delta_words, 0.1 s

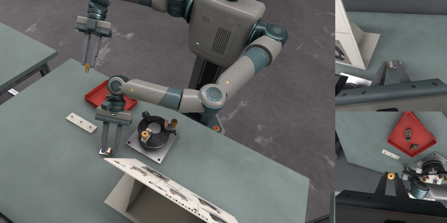R -242 579 683, -11 67 -73, 99 2 -13, 24. L -131 773 412, -9 79 -61, -99 0 16, 34. Base. Camera 805, 10 77 63, 99 -12 0

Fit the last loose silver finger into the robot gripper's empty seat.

R right 0 close 24 L down 2 tipaway 0 B500500500
